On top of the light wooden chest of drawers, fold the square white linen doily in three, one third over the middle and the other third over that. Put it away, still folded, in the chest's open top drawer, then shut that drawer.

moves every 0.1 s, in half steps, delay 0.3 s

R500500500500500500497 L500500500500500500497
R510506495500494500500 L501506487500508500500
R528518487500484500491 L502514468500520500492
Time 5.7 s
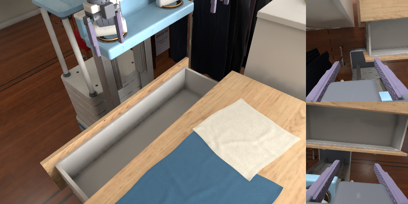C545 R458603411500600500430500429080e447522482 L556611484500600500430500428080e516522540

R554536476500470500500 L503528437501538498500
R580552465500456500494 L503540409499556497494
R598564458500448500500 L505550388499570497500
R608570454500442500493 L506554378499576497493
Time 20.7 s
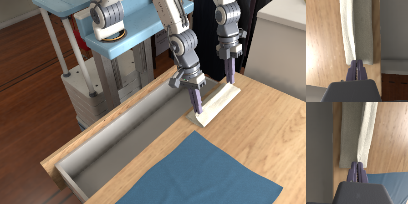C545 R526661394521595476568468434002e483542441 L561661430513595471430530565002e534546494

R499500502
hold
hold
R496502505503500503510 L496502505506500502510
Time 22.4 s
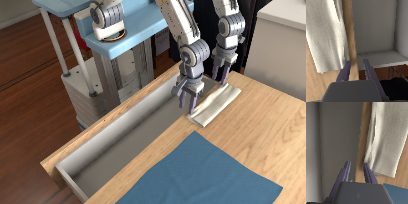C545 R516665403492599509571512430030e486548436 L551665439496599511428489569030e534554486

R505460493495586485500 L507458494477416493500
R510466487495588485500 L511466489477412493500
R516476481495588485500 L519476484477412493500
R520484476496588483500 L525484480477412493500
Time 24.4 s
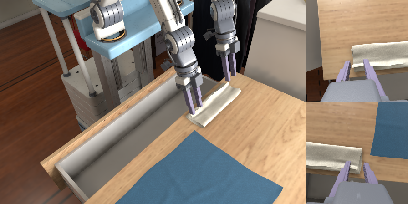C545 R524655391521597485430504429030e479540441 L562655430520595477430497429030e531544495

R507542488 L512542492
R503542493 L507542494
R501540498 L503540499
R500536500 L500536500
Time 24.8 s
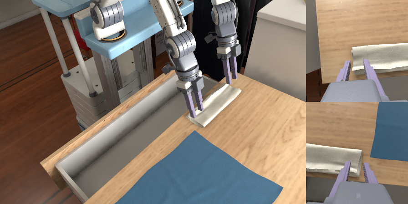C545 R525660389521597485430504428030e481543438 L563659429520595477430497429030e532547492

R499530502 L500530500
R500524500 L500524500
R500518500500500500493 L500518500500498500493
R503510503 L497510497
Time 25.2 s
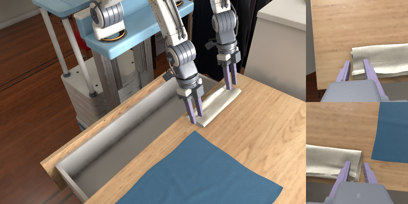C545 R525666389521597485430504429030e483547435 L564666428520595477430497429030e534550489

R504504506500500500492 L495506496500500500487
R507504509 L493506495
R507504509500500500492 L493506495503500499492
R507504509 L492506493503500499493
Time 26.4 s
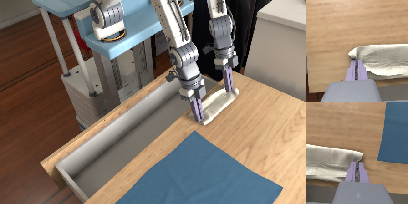C545 R528667392521596484430503429006e485547436 L562667426521595476430497429003e532552487

hold
R499494504 L497496503
R495482507 L493484506
R492466510500500500495 L491468507
R491452512500500500500 L488454508
R489450511 L488450508
R493452508 L490454509
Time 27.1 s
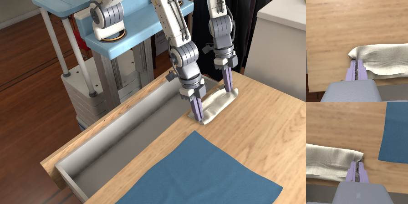C545 R527666392521596484430504428004e484546437 L561666426521595476430497429003e532550488

R493468506 L493468506
R497482503 L497482503
hold
hold
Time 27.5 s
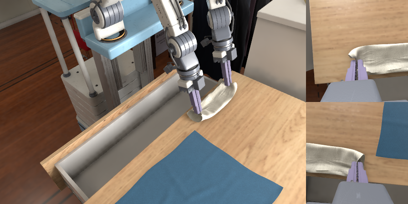C545 R526658394521596484430504428002e481541441 L559658427521595476430497429003e530546492

hold
hold
R486496508505500508500 L486496508510500508500
R468492516511500515500 L469490518518500515500
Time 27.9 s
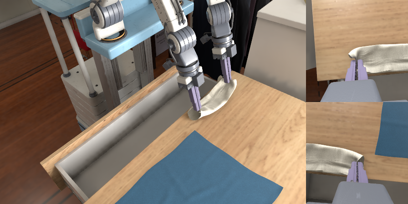C545 R526657394521596484430504429002e481540441 L559657428520595476430497429003e529545493

R444486528517500524500 L444486530526500523500
R426486536518500526500 L424484537527500525500
R414492540518500526500 L412492539529502526500
R410506538518500524500 L410504538527502525500
R412524533512500518500 L414526533519500518500
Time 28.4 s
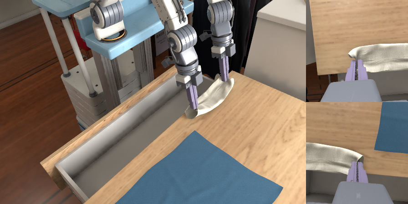C545 R520656397513599490430502429002e479539442 L554656431513598486430499428003e528545493

R418544528 L416544528
R426562521 L423562522
R432576514 L430574514
R442586505 L443586508
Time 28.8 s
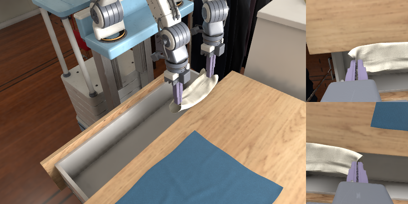C545 R506657403501600499430500429002e476538442 L540657437501600499430500429003e525545491

R452590501 L452592501
R464594494 L465596495
R474596490 L474598490
R482598486 L484598487
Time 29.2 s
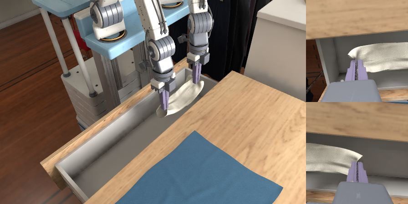C545 R496669406500600500430500429002e476542435 L529669439500600500430500428003e521550486

R488600487 L488598487
R494600489 L494600489
R495600492 L495600492
R498600493 L498600495
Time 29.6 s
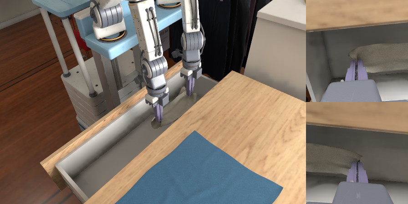C545 R491685404500600500430500429002e479553425 L524685438500600500430500428003e519561477

R497596497 L497598497
R498580499 L498580499
R498558499 L498558499
R498532499 L498532499
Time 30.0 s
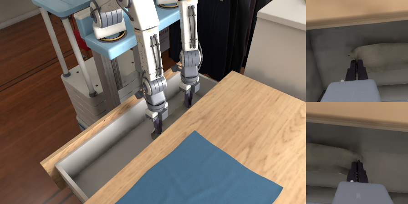C545 R490701403500600500430500429002e483568416 L523701437500600500430500428003e520575471

L500514500
hold
hold
hold
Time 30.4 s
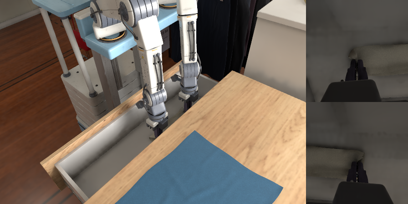C545 R490711403500600500430500429002e484575414 L523711436500600500430500428003e520581468

R496500494500500500513 L504500506500500500511
R491500490500500500527 L509500510500500500526
R487500484 L514500514
R483500483 L517498517
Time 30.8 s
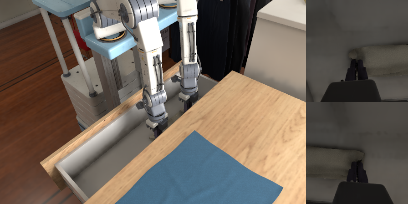C545 R490711403500600500430500429004e484575413 L523711437500600500430500428014e520581468

R479498477 L521498523
R474498473 L526498527
R471490469 L529492531
R471478469 L529480531500500500503
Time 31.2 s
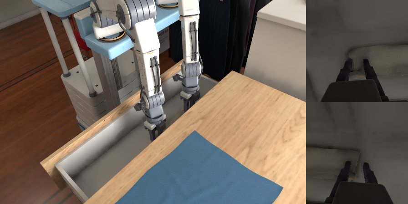C545 R487711400500600500430500429029e481575412 L526711439500600500430500428029e522580469

R473452470 L522454526
R476424474 L516428519500500500505
R475396475 L508402512
R474378477498498499500 L505388508502500501504
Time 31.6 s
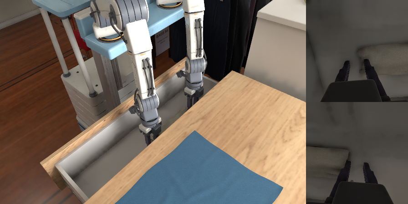C545 R483708395500600500430500429029e476573411 L531708444500600500430500428032e526576471

R474366479 L502380505
R470362482496500499493 L500378504502500501505
R463368484 L496378505
R449378489496500500493 L493378506
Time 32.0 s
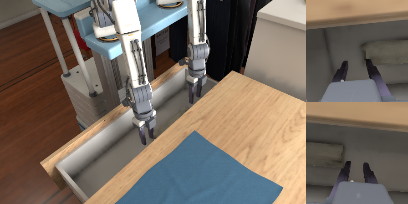C545 R479690391501600499430500428029e469557417 L532691446500600500430500428041e525562478

R426398491 L493378508
R403416495496500500494 L495378509
R383440504496500500500 L496378511
R369460518495500502493 L495380513500500500503
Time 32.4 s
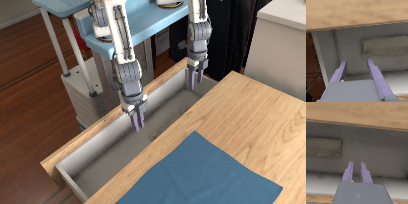C545 R471669389501600497430498428015e461543428 L531671446500600500430500428046e523548488

R363480539 L497396514
R365496555496500505500 L498420512
R377518568 L499452508
R395540571496500505500
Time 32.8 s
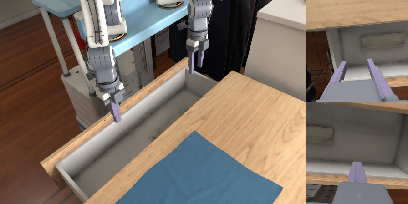C545 R451661391501600494430496428000e449536435 L530652448500600500430500428049e520537500

R420570561 L500492500
R445594547496500505500
R468600528
R483588515497500503500
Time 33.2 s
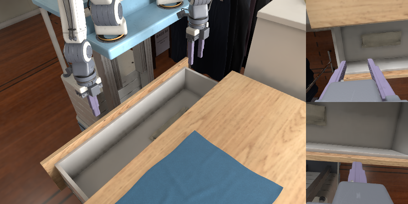C545 R433666403499600492430494429000e439535437 L530646449500600500430500428049e520535504

R493556506
R497528503
hold
hold
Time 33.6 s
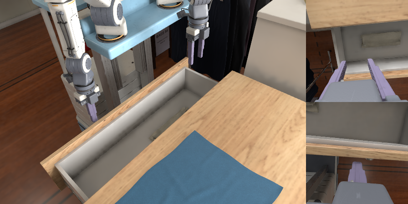C545 R429681406498600490431492429000e434545425 L530646449500600500430500428049e520535504

hold
R507504492
R516510487
R523514479498500499500
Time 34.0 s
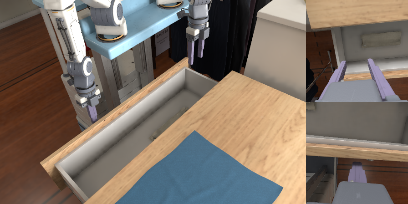C545 R429682406498599490430491429000e433546424 L530646449500600500430500428049e520535504

R526514478
R525510475496500499500
R524506477494500498500
R528504472494500500500
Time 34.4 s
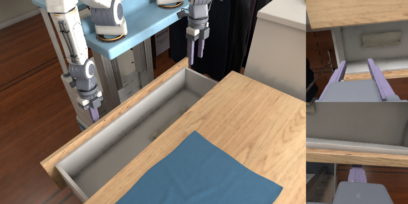C545 R432684404498599490430491429000e436548422 L530646449500600500430500428049e520535504

R531502471492500499500
R535500466492500499500
R538500463492500499500 L500500500
R544500459491500496500
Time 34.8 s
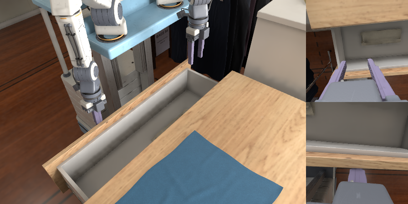C545 R436684400498599487430489429000e439549421 L530646449500600500430500428049e520535504

R550500455489500496500
R557498447487500495500
R564498441486500497500
R568498436485498494500
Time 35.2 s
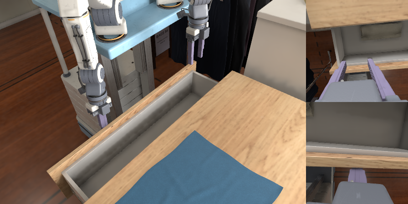C545 R442685394499598482430487430000e443550419 L530646449500600500430500428049e520535504

R572498431485498494500
R574498430484498492500
R574498430483500494500
R574498430484500492500
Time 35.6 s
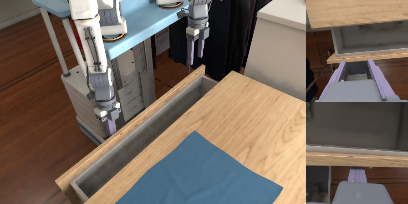C545 R452685384501597475430483431000e450551418 L530646449500600500430500428049e520535504

R574498430486500492500
R574498432486498492500
R570498435486498492500
R563498443490498492500
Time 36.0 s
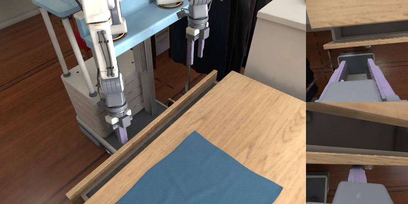C545 R463685373505594467429480432000e457554416 L530646449500600500430500428049e520535504

R554498450
R544498459
R536498467499500497500
R526500478
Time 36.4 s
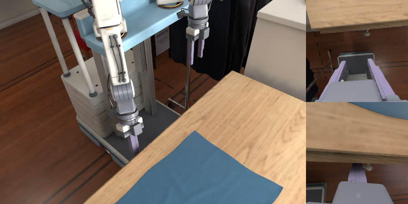C545 R474685363509592462429479433000e462558414 L530646449500600500430500428049e520535504

R520500482
R520500482
hold
R518500481
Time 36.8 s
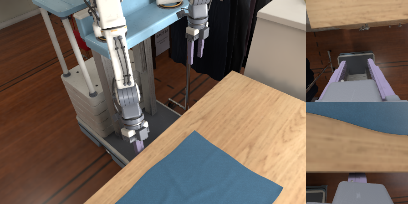C545 R477684360509592463429480433000e463559414 L530646449500600500430500428049e520535504

hold
R520500482
hold
hold
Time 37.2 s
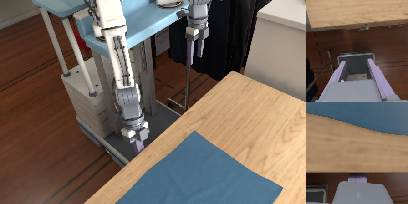C545 R477684360509593464429480433000e464559414 L530646449500600500430500428049e520535504

R510498491
R497496503494498498527
R477488521494498500500
R461480541496500500540
R449468555499500502526
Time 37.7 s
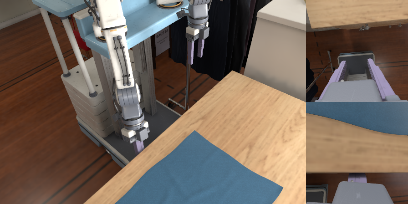C545 R477684360509593463429480433000e463559414 L530646449500600500430500428049e520535504

R446454550499500502536
R450438545499500504500
R456430541
R464434533500502504500
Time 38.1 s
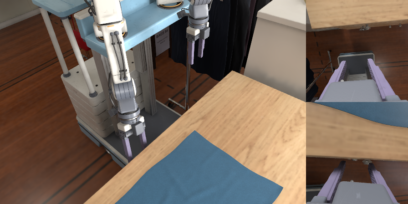C545 R471681366508592461429478433068e459553418 L530646449500600500430500428049e520535504

R475446525 L502500501
R488466515
hold
hold
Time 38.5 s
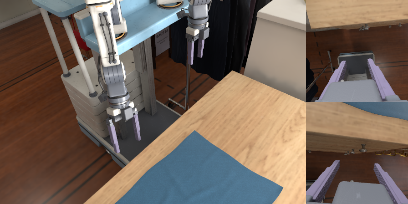C545 R464670372507592460429476433080e455543426 L530646449500600500430500428049e520535504

R498498499
hold
hold
R500500500
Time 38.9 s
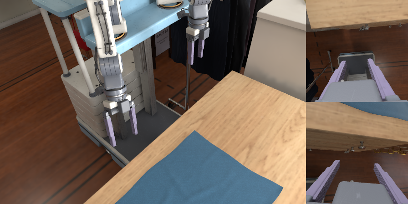C545 R463667373506592461429476433080e455541428 L530646449500600500430500428049e520535504

hold
hold
hold
hold
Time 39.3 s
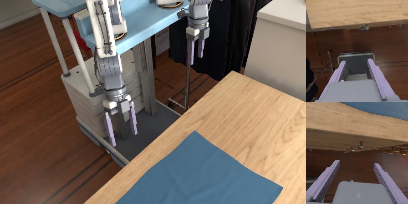C545 R463667373506592461429476433080e455541428 L530646449500600500430500428049e520535504

hold
hold
hold
hold
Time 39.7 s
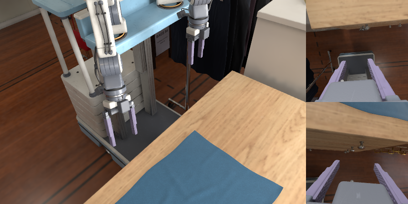C545 R463667373506592461429476433080e455541428 L530646449500600500430500428049e520535504

done
